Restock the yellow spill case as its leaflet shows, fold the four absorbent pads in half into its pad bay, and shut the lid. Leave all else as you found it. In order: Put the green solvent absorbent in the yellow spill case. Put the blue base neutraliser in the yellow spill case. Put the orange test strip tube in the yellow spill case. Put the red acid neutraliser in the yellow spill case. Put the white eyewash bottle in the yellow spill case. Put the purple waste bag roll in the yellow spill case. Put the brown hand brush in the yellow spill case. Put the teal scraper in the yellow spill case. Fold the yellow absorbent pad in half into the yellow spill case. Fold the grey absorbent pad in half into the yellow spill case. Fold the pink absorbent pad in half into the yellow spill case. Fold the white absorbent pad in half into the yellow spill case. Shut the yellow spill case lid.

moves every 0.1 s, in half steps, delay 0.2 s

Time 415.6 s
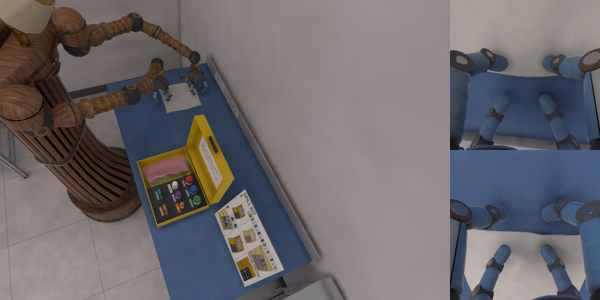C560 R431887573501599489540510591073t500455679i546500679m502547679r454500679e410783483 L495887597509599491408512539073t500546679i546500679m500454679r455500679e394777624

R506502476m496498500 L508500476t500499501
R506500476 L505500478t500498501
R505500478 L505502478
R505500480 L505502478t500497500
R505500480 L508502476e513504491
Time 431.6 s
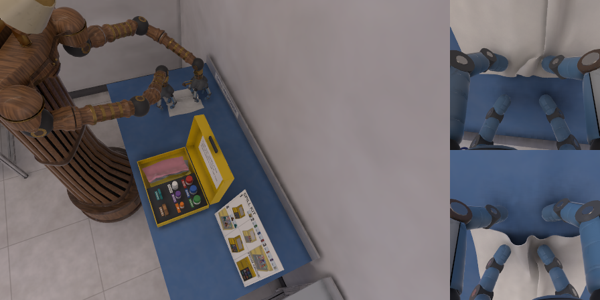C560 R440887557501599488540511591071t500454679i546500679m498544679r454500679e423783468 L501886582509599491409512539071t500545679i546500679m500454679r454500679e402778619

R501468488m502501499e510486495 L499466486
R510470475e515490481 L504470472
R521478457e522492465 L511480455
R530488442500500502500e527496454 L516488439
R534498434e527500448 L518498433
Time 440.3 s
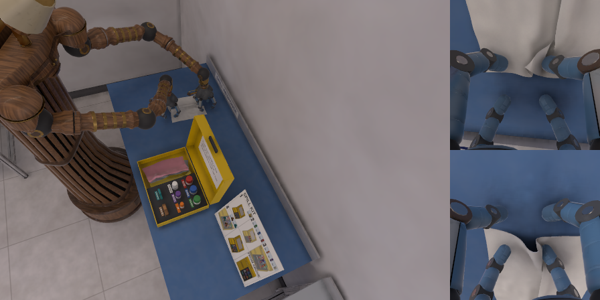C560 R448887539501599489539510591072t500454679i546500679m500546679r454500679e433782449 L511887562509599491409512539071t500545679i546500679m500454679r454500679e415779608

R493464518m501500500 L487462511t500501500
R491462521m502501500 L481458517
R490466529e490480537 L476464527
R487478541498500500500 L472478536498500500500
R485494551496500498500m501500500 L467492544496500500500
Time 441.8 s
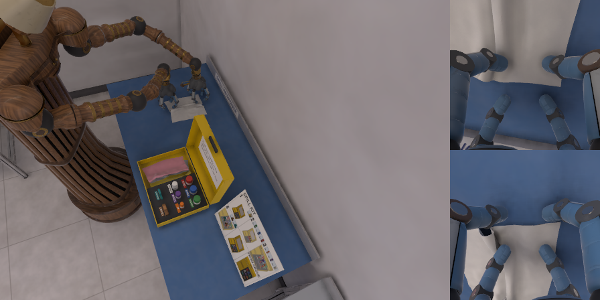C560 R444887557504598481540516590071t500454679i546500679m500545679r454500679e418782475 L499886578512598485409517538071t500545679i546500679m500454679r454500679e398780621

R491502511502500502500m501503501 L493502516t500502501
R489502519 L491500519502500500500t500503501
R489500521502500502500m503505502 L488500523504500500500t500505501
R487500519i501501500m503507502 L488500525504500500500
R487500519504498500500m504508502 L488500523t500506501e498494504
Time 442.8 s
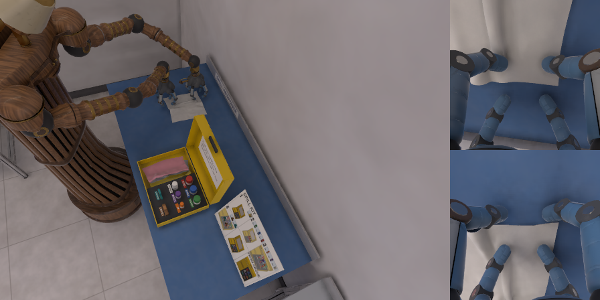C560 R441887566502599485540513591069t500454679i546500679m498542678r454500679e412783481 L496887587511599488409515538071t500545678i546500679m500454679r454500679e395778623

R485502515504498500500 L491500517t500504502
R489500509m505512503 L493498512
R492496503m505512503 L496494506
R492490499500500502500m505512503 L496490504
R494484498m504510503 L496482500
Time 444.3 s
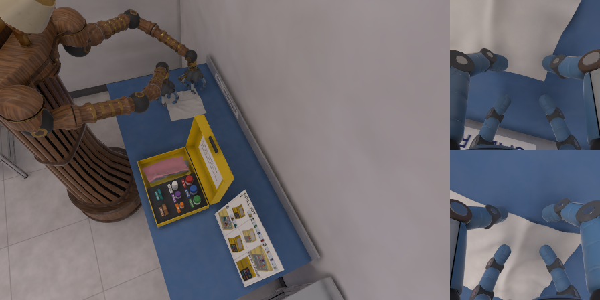C560 R444882559505599489510511599073t500454679i546500679m500547679r454500679e423779469 L491881597512599494401513509073t500546679i546500679m500454679r454500679e388775628

R533494462500464502500e520488473 L473492510500464500500
R535496462500464500500 L471494508502464500500
R535496462500464500500 L470496504500464500500
R535496462500464500500 L468498502500462500500
R536496466500462500500 L468498500500462500500
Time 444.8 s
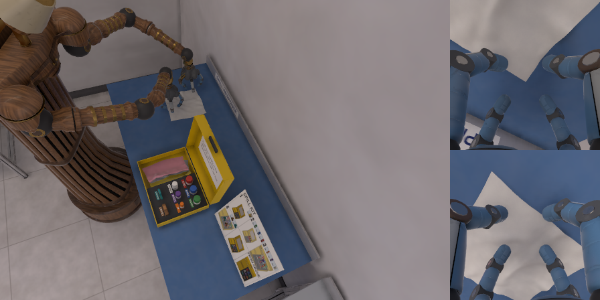C560 R453881549508599491477511597072t500454679i546500679m500546679r454500679e431776458 L485880600513599499404513476073t500546679i546500679m500454679r454500679e381775631

R542498469500462500500 L466500498500464500500
R544502471500464500500e509496485 L466502496500464500500e482512503
R542502475500466500500 L464502494500464500500e486510501
R539502479500466498500 L465502490500464500500
R541502481500466498500 L465502488500466500500
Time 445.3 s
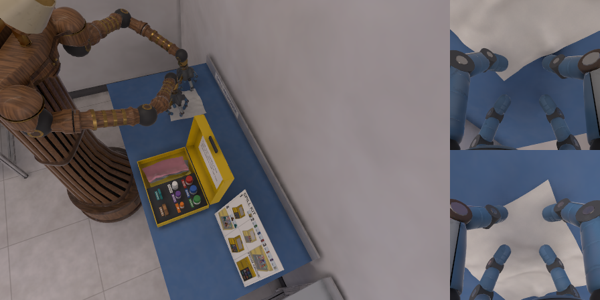C560 R465881540511599494444511582072t500454679i546500679m500546679r454500679e436775448 L476880600514599503419513443073t500546679i546500679m500454679r454500679e373778632

R541504483500466500500 L467504486500466502500
R541504485500468500500 L469506484500468502500
R539504488500470498500 L469506482500470500500
R535504492500470498500 L469506480500472500500e490518495
R528506496500472498500 L473506480500472500500
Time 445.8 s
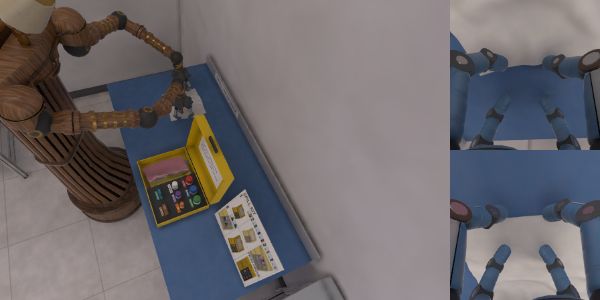C560 R477882536512599497421511560072t500454679i546500679m500546679r454500679e437775445 L467882598511599507441512420073t500546679i546500679m500454679r454500679e367783632

R526506498502476500500 L475504480500474500500
R520502495502480500500 L479504483500480500500
R510498495500488498500 L489500491502490500500
R502498498 L494498496
L498498496500500502500
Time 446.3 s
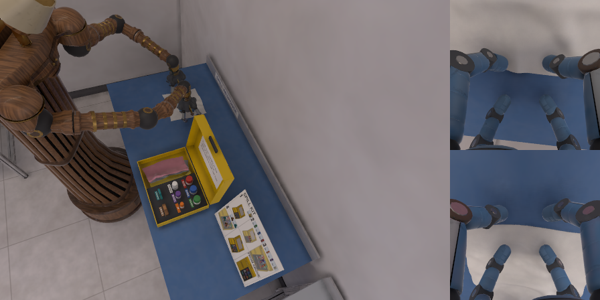C560 R485884535512599501408511538072t500454679i546500679m500546679r454500679e436777445 L461884593510599509463512408073t500546679i546500679m500454679r454500679e363789631

L498498498
L498498498500500500500
R494498496500502500500e497496508
R485502491500508500500 L496502498500506500500
R479504489500510500500 L494504500500510500500
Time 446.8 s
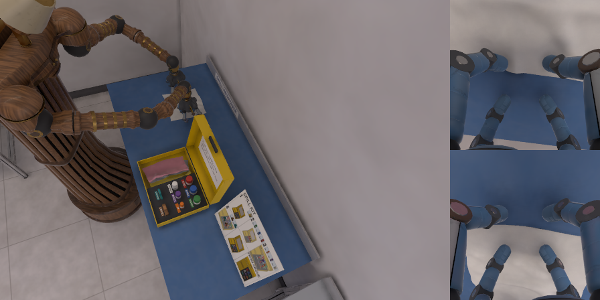C560 R486884535513599501408512537072t500454679i546500679m500546679r454500679e436777445 L460884593509599510464512408073t500546679i546500679m500454679r454500679e363789631

R481508491 L494506500
R488508493 L494508500
R492510495 L496510500
R496508498 L498506500
L498504498
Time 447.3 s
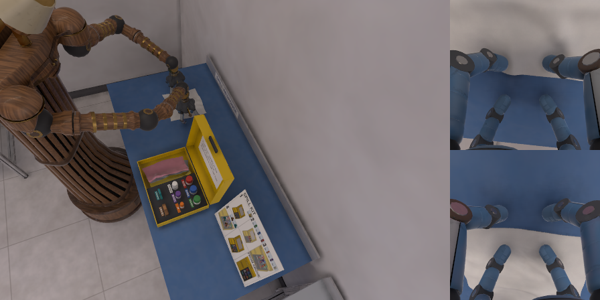C560 R482886533513599500410512541072t500454679i546500679m500546679r454500679e437777443 L460886593509599509460512409073t500546679i546500679m500454679r454500679e362789631

R500502498
R502502498 L502502500
R504502500 L506500502
R508502501 L510500503
R512504501 L512500503e514496499
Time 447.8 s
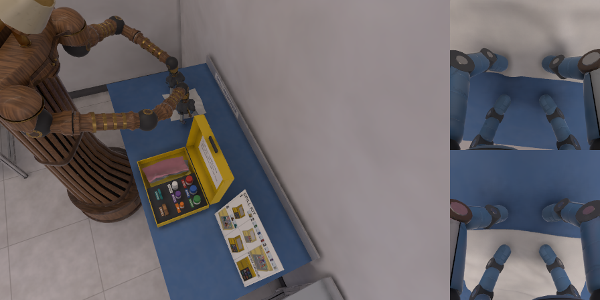C560 R482887533512599500410511541072t500454679i546500679m500546678r454500679e437778443 L460887593509599509460512409072t500546679i546500679m500454679r454500679e362790630

R512504501 L512500503
R514504501m495498501 L512500505
R514504501m494497501 L512502505t500499499
R514504501500502496500m493496501 L510502505
R512504503m492495500 L510502503
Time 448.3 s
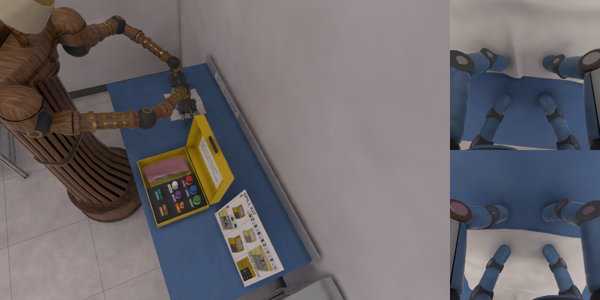C560 R484887534511599500409510541075t500454679i546500679m504549679r454500679e436778446 L462887594509599509460512409073t500547679i546500679m500454679r454500679e365789630

Rm491494500 L508500501t500498500
R504504500 L504500500
R502504498m492495500
hold
hold
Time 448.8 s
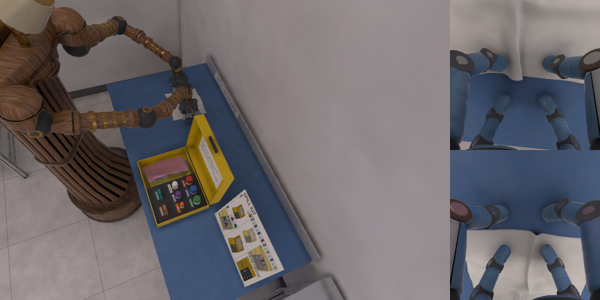C560 R487887535511599500410510541072t500454679i546500679m500546679r454500679e435779447 L464887595509599509460512409072t500546678i546500679m500454679r454500679e366789630

R504504500m495498500 L504500500
R508504501m496499500 L508502503
R514504503m496500500 L512502505
R516504503 L516500505t500499501
R518504505m497500500 L518500505
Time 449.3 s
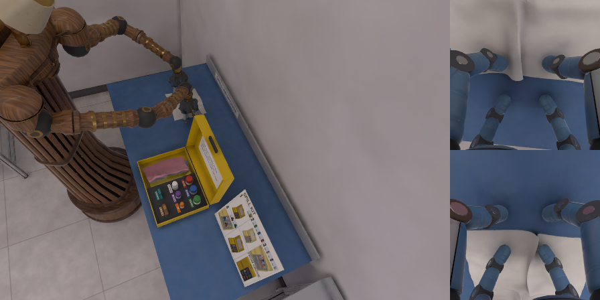C560 R487887535512599500410510541070t500454679i546500679m499544679r454500679e434779448 L465887595509599509460512409072t500546678i546500679m500454679r454500679e367789630

R518504505m497500500 L516500505502500498500
R514504503 L514500505
R512502501 L512502505
hold
hold
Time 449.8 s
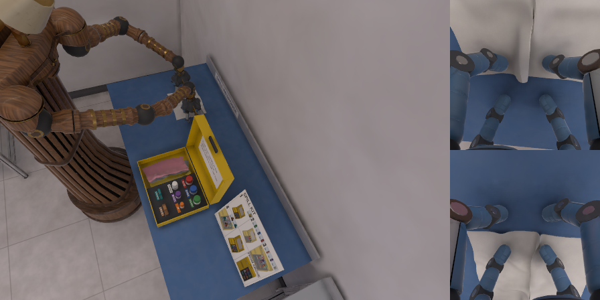C560 R491887537511599500410510541072t500454679i546500679m500546678r454500679e432780453 L469887596509599509459512409072t500546680i546500679m500454679r454500679e370789629

L502502500t500498499
hold
hold
Rm496498501
hold
R504504498 Lt500501500
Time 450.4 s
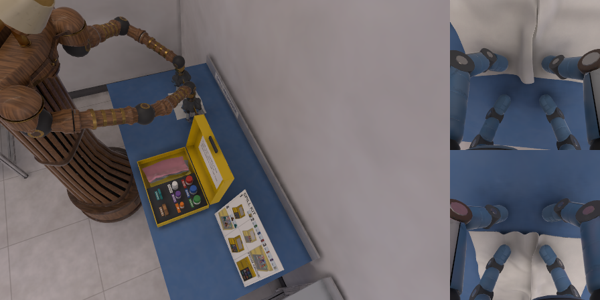C560 R492887537511599500410510541072t500454679i546500679m500546678r454500679e432780454 L470887597509599509459512409071t500545679i546500679m500454679r454500679e370789629

R508504501498500500500 L502500500
R512506503498500502500 L504500500
R514506505498502504500m495498500 L506500502t500501501
R516506503496502502500 L506500502e510496499
R512506501m495498500 L506500502t500501501
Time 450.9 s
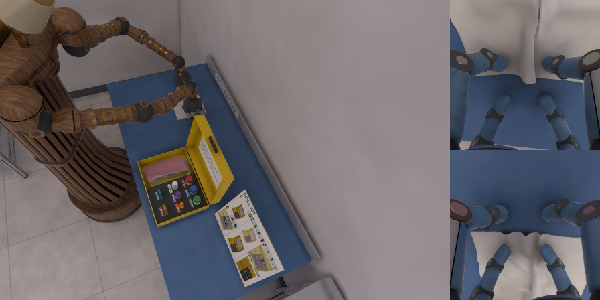C560 R493887538509600500409508541073t500454679i546500679m502547679r454500679e429780458 L470887597509599509459512409071t500545678i546500679m500454679r454500679e371789629

R510504499m494497500 L506502502
R508504497 L506502500
R504504496
Rm493495500 Lt500499500
hold
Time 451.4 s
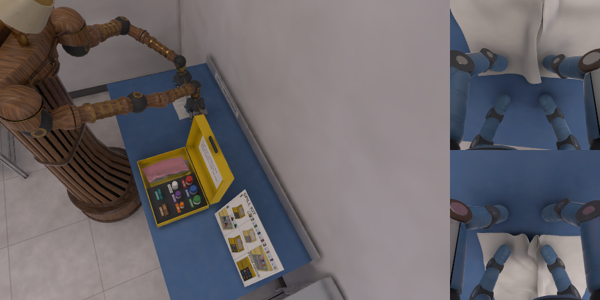C560 R496887539506600499409506541074t500454679i546500679m501548679r454500679e419782473 L472887598509599509459512409073t500547679i546500679m500454679r454500679e372788629

hold
R500504498500502494500t500502500i498500500m497495499r502500500e511504485 L500502498t500498500i499500500m500501500r501500500
R500502498501502492500t500504499i495500499m498493498r505500499e529502460 L498500496502500496500t500496499i495500499m500504499r504500499
R496502496t500504500i496500500m499499500r504500500e522500465 L498500494r505500499
R494502496t500503499i496500499m499494499r504500499 L498500494m500504499
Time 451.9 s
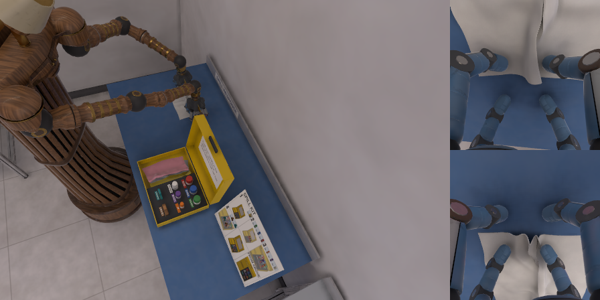C560 R497887539507600499409507541072t500455679i546500679m501547679r454500679e419782473 L472887597509599509459512409072t500546679i545500679m500454679r454500679e372789629

R492502497500500496500t500501501i499500501m499501501r501500501 L496500496t500498499i497500499r503500499
R490502497500500496500t500501500i499500500m499499500r501500500 L494498496t500498500m500502500
R492500497t500503499i497500499m498497499r503500499 L494498494502498498500m500502500
Rt500504500i496500500m499497501r504500500 L496498494r501500500
R494500500t500504500i496500500m499498501 L498498494500500498500i499500500m500502500r502500500
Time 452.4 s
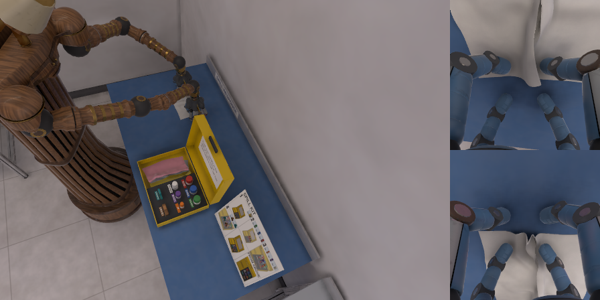C560 R496887540509600499409509541065t500459679i541500679m501543678r459500679e425781466 L472887597510599509459513410063t500541678i540500677m500459678r459500677e371789629

R494500500t500503501i497500501m499496502r503500501 L498500496t500499500i498500500
Rt500504500i496500500m498497501r504500500 L496500494500500498500
R494502498t500505500i496500500m497497501r505500500 L496500494m500501500r501500500
R496502498500500496500i496500500m497496501 L498500494502500498500i499500500m500501500r501500500
R496502498t500504500i495500500r505500500 L498500494m500501500r501500500
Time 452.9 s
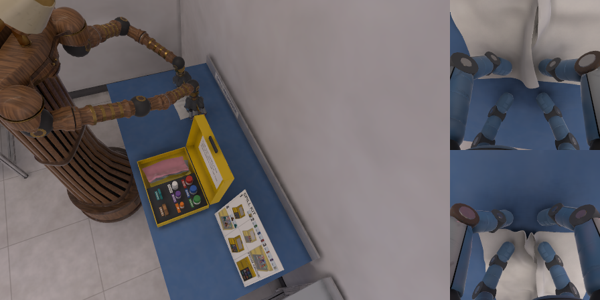C560 R496887541509600499409509541055t500464679i536500679m503539678r463500679e424781466 L471887595512599510460514409058t500539678i538500677m500461678r461500677e371790629

R498502498t500499500i499500500m497501500r501500500 L496500494500500498500t500500501i499500500m500501500r501500500
R498504498t500503499i496500498m497496498r505500498 L496500494500500498500m500501500
R496504498t500502500i498500500m496500500r502500500 Li499500500m500501500r501500500
R496502500500502496500t500501499i498500499m496499500r502500499 L498500496502500498500t500501501i498500500m500502500r502500500
R494502498t500501499i497500499m496497500r503500499 L498500494502500496500
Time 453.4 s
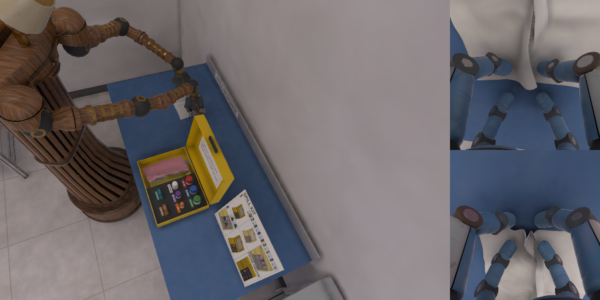C560 R495888541510599499409509541049t500468679i531500678m504537678r469500678e424781466 L471887594513599510460515410054t500536677i537500677m500462678r462500677e370790628

R492502497502500496500t500504501i497500501m496499502r503500501 L496500494t500501501
R494502498t500502501m496494502 L496500494t500501501i499500500m500501500r501500500
R494502500t500503501i498500501m497492502r503500501 L496500494500500498500t500501501i499500500m500501500r501500500
Rt500505500i495500500m496498502r505500500 L496500494i498500500m500502500r502500500
R496504498498500500500t500503499i496500498m496500499r504500498 L496500496500500500500
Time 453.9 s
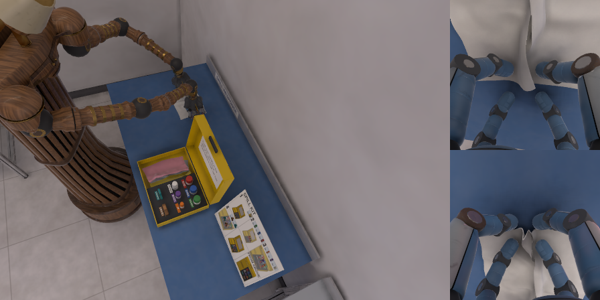C560 R494888542512599500410510541040t500473679i528500679m504533677r472500679e426781463 L471887593515598511460516410050t500534677i535500677m500464678r464500677e369791628

R496506498t500504499i494500498m496498499r505500498 L498500496500500504500t500502501
R494504498500502502500t500504500i496500500m496501501r504500500 L498500496500500506500t500501501i499500500m500501500r501500500
R494502498500502502500m496504502 L498500494498500506500m500501500r501500500
R494500500498500502500t500503501i498500501r503500501 L499500492498500504500i499500500
R494500502498500502500t500504500i496500500r504500500 L496500494498500506500i499500500m500501500r501500500
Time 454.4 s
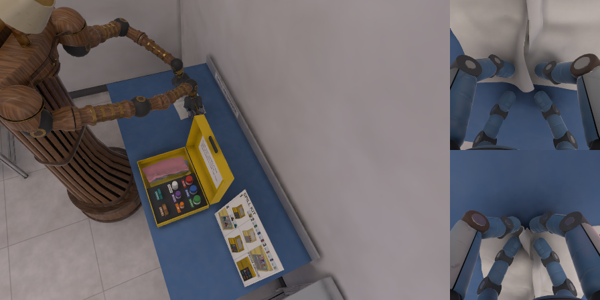C560 R493888542510600500409509541030t500478678i522500678m504528677r478500678e424782466 L470887592513599511460515410047t500532677i533500677m500466677r466500677e370791628

R488500499498500502500t500502499i497500499m496500501r503500499e435508578 L496498496498500506500m500501500r501500500e520494499
Rt500503498i496500498m496497500r504500498e448508561 Lt500501501i499500500
Ri496500498m497497500r504500498 Lm500501500r501500500
R490498493500500498500 Li499500500
Lm500501500r501500500
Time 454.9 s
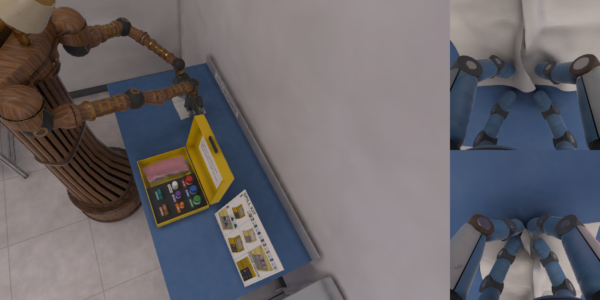C560 R493888543506600498409507541024t500483678i518500678m503526676r483499678e414782479 L470888591509599509459511409046t500533677i532500677m500467677r467500677e373790628

Re515502483 Li499500500
R494496494e528500470 Lm500501500r501500500
R495496492
Li499500500
Lt500499500r501500500
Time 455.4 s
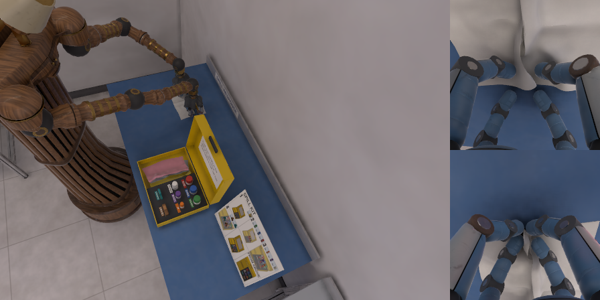C560 R493888543507600498409507541021t500484677i516500677m502525676r485500677e416782477 L470888591509599508459511409044t500532677i531500677m500468677r468500677e373790628

hold
Rt500502500i498500499m498498500r502500499 Lt500498499i498500499m500503499r502500499
Rt500503499i496500498m498496499r504500498e480506523 L498498500t500497499i495500498m500505498r505500498
Ri495500498 L500498500t500497499m500505498
Rt500503499m500496499r504500498
